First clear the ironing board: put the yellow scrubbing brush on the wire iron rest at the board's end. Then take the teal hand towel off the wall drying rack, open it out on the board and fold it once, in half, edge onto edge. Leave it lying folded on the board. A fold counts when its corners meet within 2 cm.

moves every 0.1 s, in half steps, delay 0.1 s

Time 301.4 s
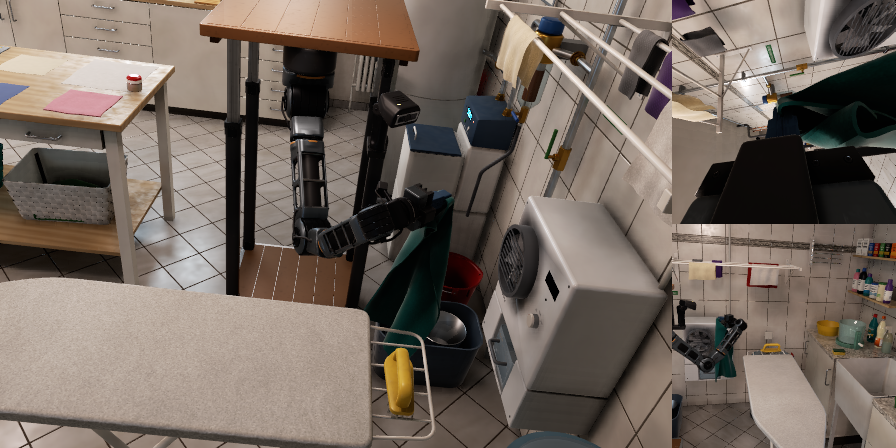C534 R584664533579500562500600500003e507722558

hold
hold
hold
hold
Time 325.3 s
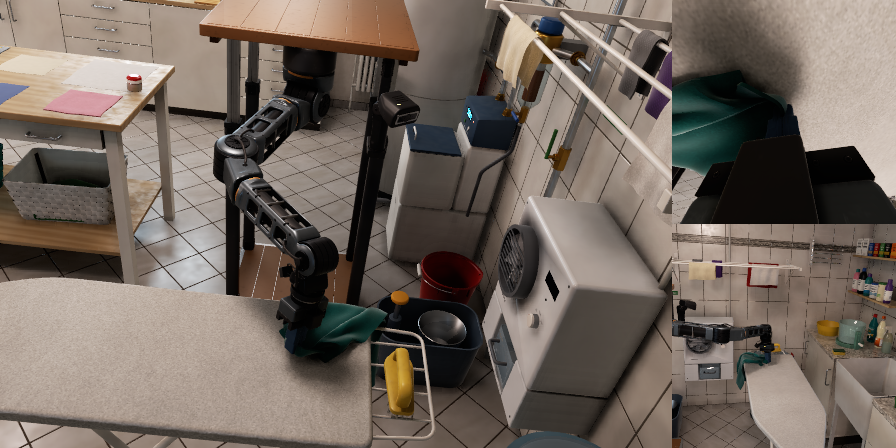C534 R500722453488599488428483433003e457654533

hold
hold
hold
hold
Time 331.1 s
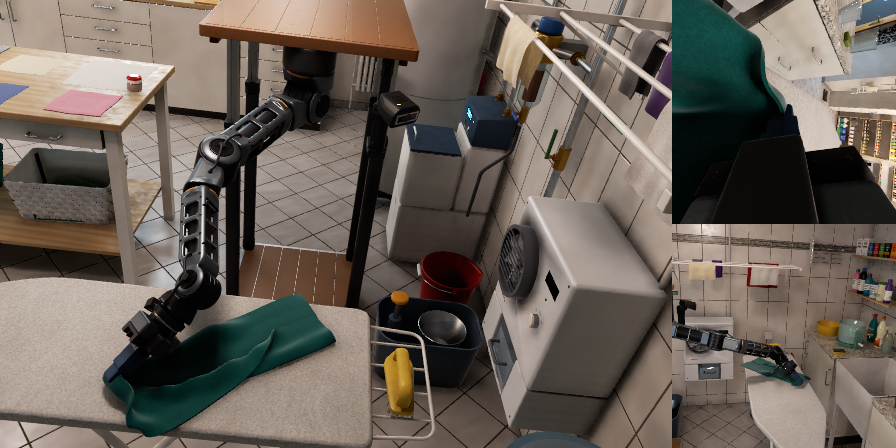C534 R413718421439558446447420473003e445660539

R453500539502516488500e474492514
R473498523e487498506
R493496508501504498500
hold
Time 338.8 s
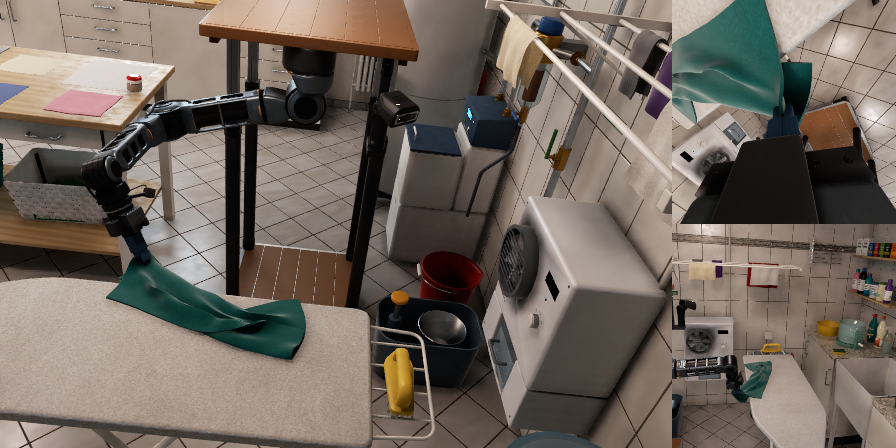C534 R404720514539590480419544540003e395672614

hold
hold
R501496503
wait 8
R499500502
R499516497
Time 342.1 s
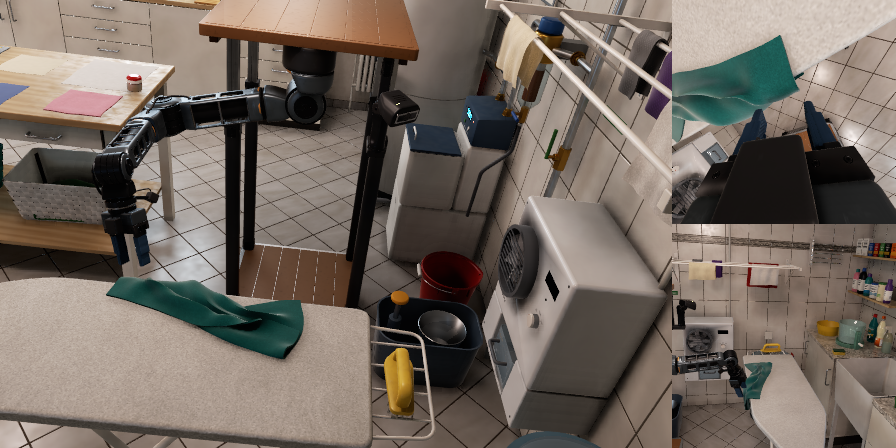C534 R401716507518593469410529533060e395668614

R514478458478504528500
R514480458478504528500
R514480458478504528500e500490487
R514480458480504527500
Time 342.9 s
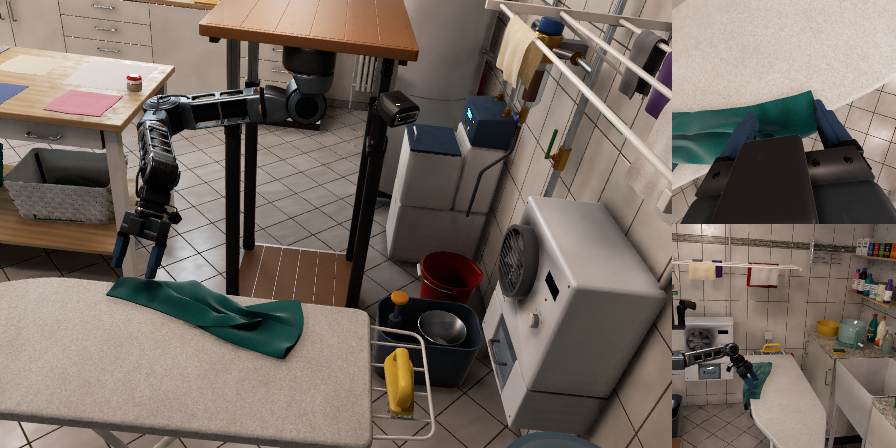C534 R406709489481580443406502534080e395665609

hold
hold
hold
hold
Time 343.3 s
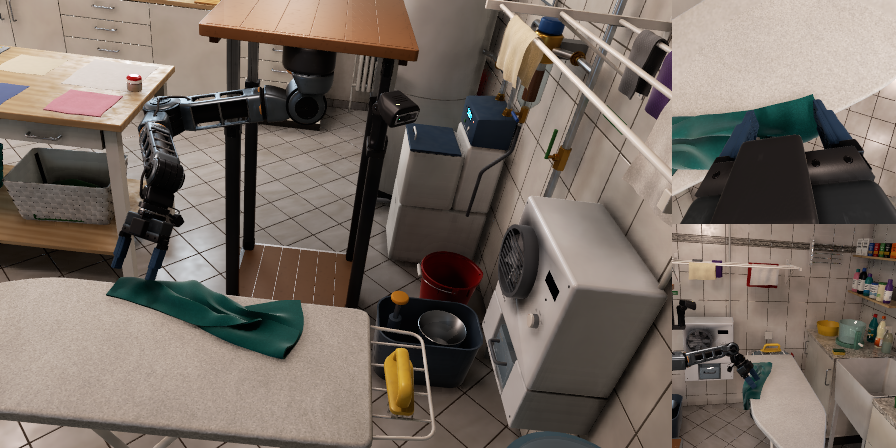C534 R406709488479579442406500534080e395666608

R500498500500498500470
R494512492500494500500
R488528485500492500500
R484536484499492502500e505516491
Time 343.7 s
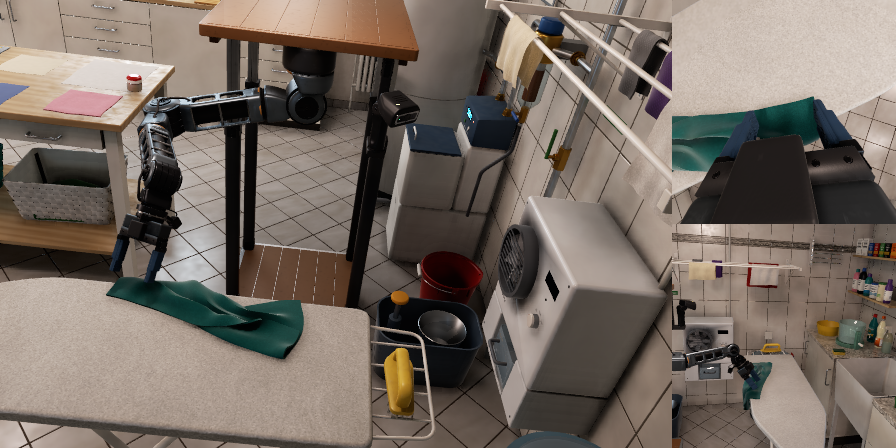C534 R405711487481579442405500532080e395667608

R486536485499492502500e504514493
R494532492e504514495
R501526498
R502522501
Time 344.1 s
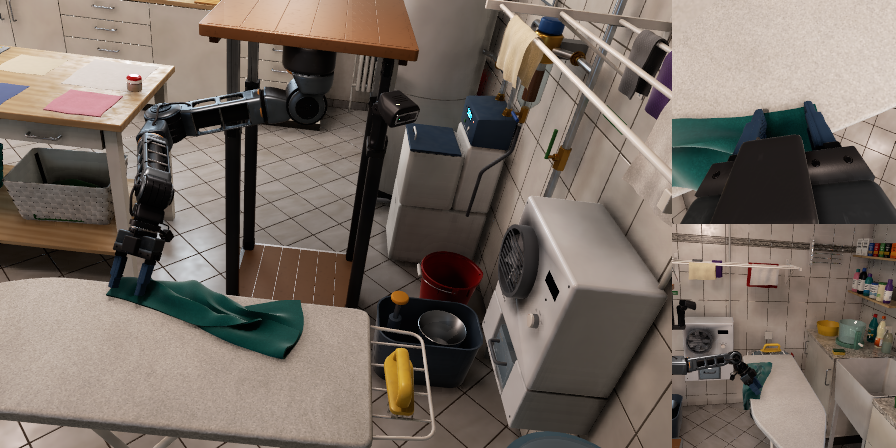C534 R403719484483579441404500527051e396670606

R500520500
R501510496
R500510487
R499510466500496500500
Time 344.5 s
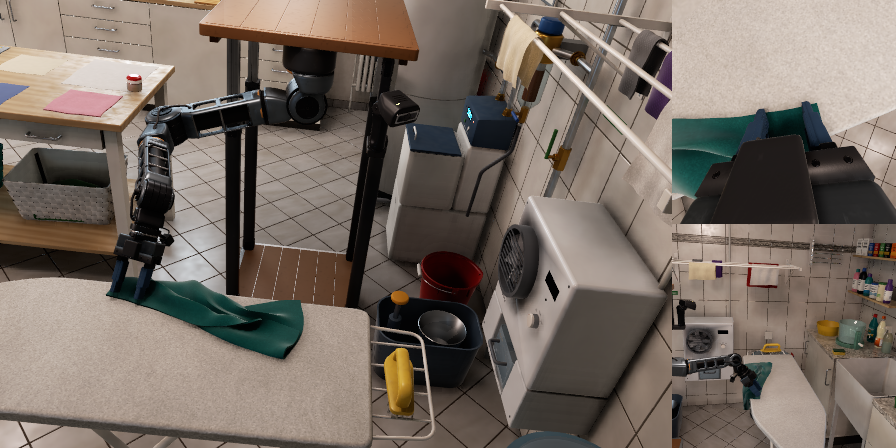C534 R403721484483579441404500527050e397672606

R498510444500492500500
R498510432500492500500e517496436
R498510425500490500500e522494429
R499510422500490500500e527498425
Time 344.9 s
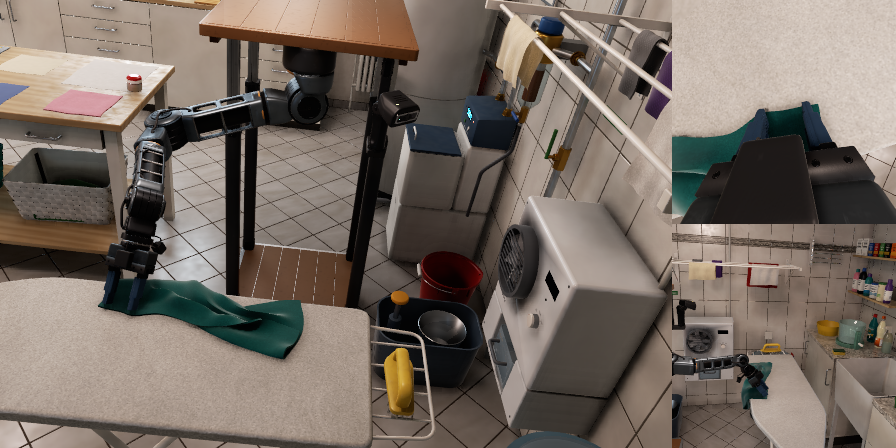C534 R402721472487579440403501522050e399671598

R500510420499490502500e532500424
R502510418499488502500e536500424
R503510421497488501500e539504427
R505510422498490499500e546504420
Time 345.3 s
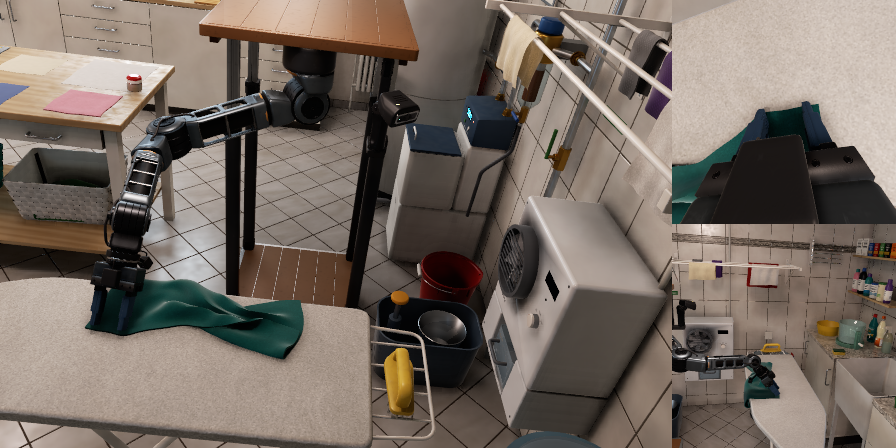C534 R401721456492579439401500514050e405669583

R510510421500490500500e554502421
R512510422499488502500e562504417
R512508420497488501500e572504412
R511508430497488501500e574500417
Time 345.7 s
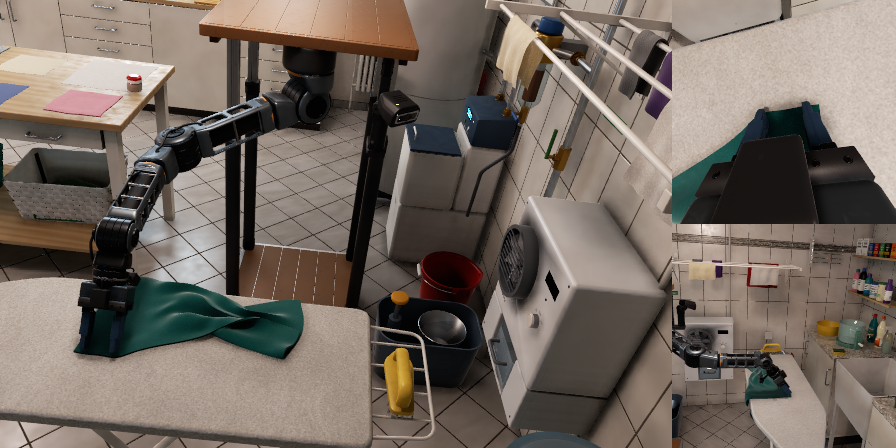C534 R402721440497579439400500505050e415668566

R510510444499490502500
R507510466
R507510485
hold
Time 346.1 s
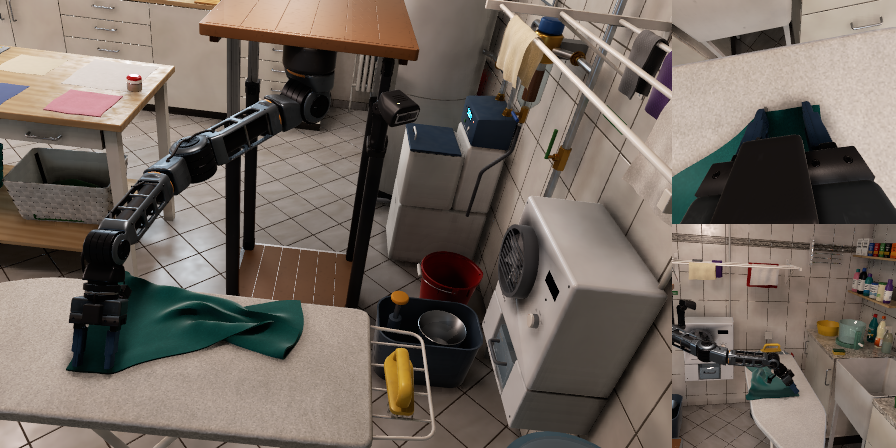C534 R403721431500579439400500499050e428667552

hold
hold
hold
hold
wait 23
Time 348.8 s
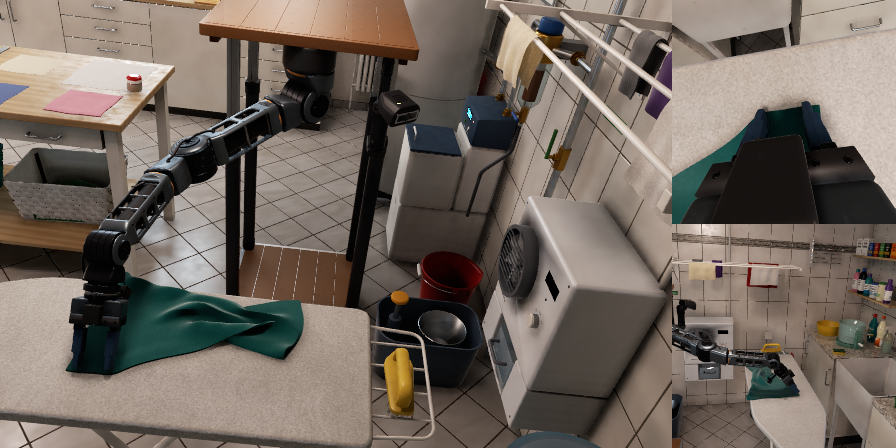C534 R403721430500579438400500500050e428667552

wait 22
R508482503503502499500
R514454509504506499500
R530432523508514496500
R549430537513520492500
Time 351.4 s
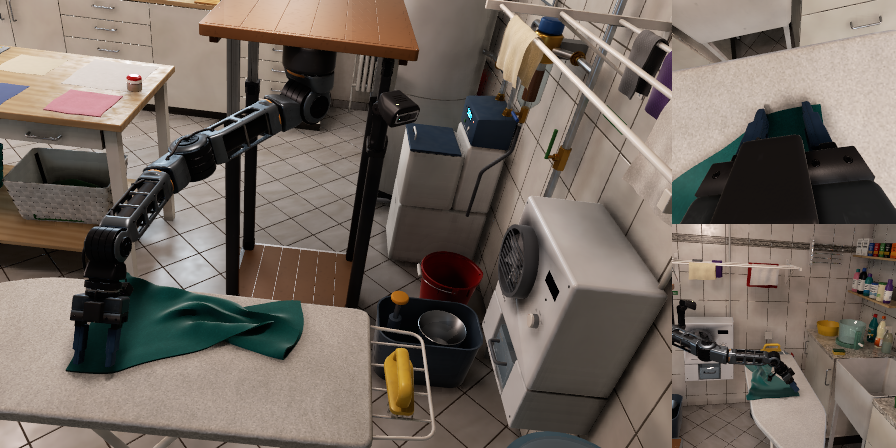C534 R404718431499580440400500501050e426665553

R566450548517524487500e470458521
R578470551518528485500e477464518
R581478553520530485500e487472513
R586480552520530484500e497478503
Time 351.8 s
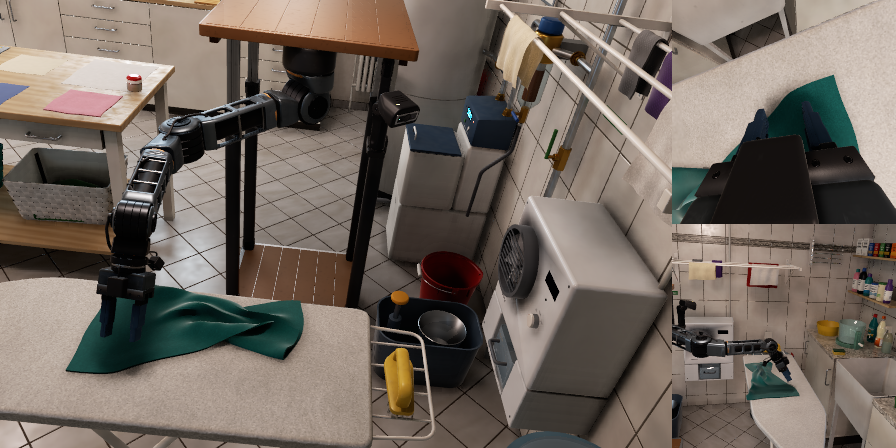C534 R417708440496586450402507519050e419657559

R585482550518530483500e499478497
R585484548518530485500e504482495
R586488546520530485500e510484491
R583486541517532487500
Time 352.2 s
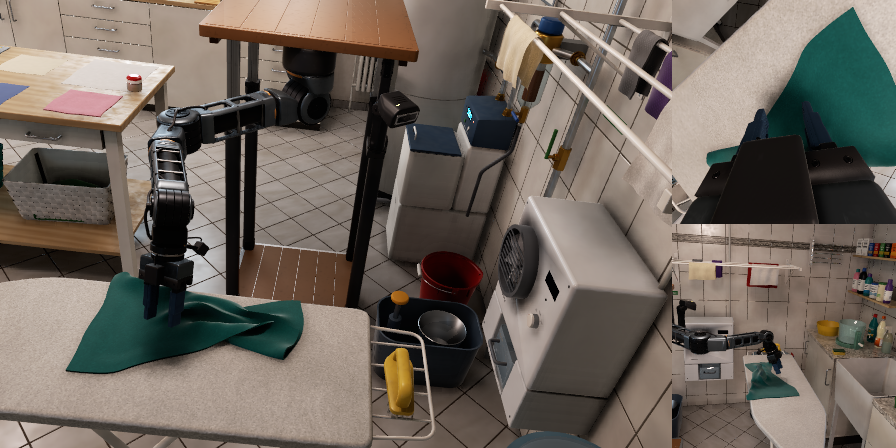C534 R435705450496593463410514542050e418652560

R583494536516534489500
R585498531516534491500
R582502525515534492500e532496468
R583504524513534494500e532496468
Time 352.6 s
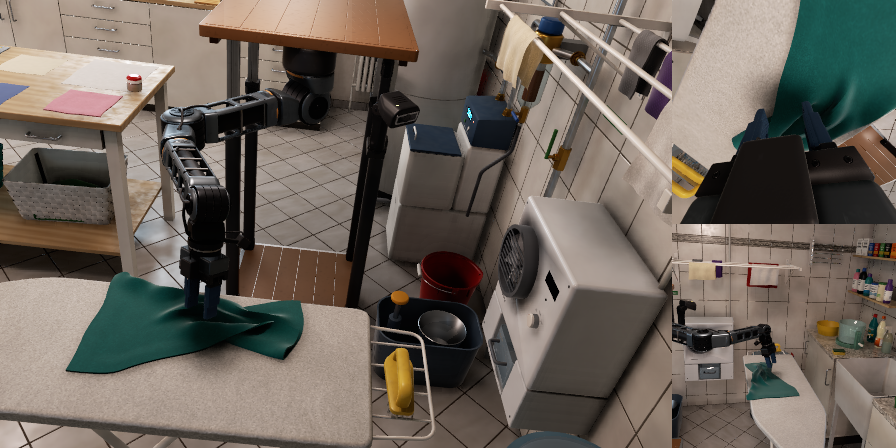C534 R453704458497597475425514564050e422650556

R579504522513534494500e534498469
R579506522513534494500e536502468
R582504521513534494500e541502465
R581504523515534494500e542504468
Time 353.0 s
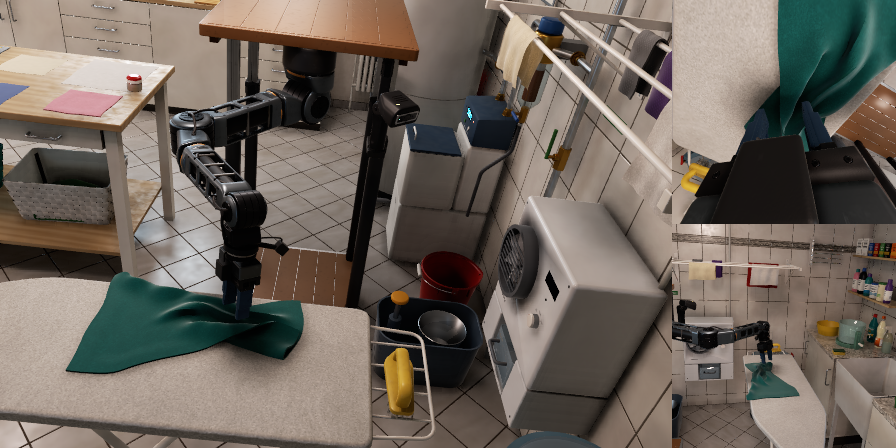C534 R470705462496599485445510583050e429649549

R581506523515536494500e544508468
R575506521513534494500e541508472
R564502517510528495500
R546500513508520496500
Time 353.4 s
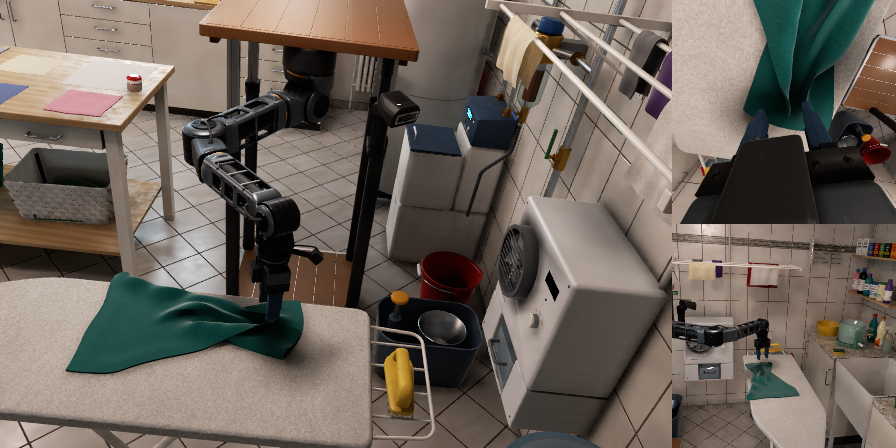C534 R487707467498600496468503595050e438650543

R525498508503510497500
hold
hold
hold
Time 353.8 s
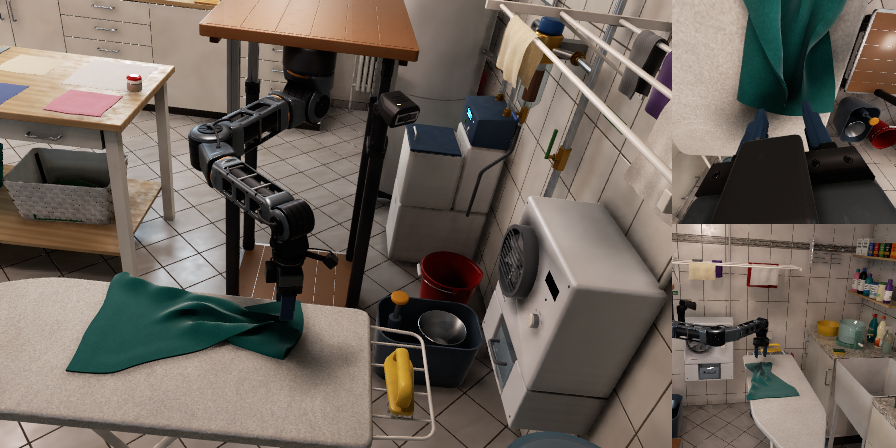C534 R493708468500600500477500597050e441651541

R503504499500510500492
R505512497500520500500
R509520499500530500500
R509524499500536500500
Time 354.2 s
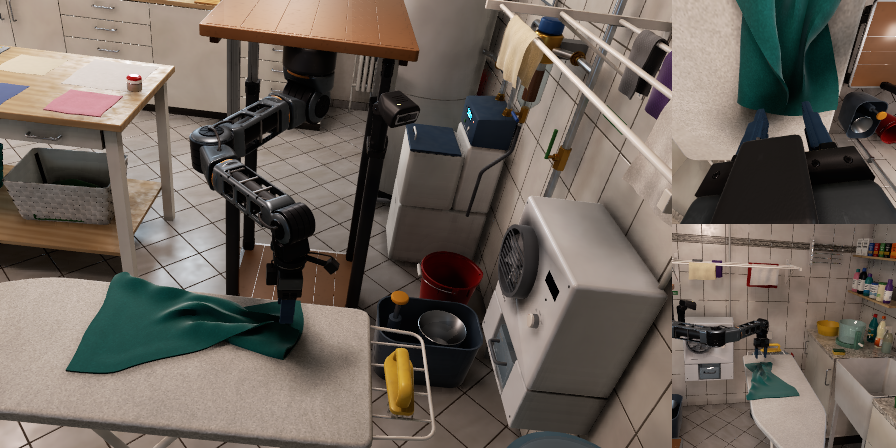C534 R494710468500600500487500599050e442653540

R508524496499536502500e509514497
R508522496497532501500e508506496
R506526500498522499500
R504528501500510500500
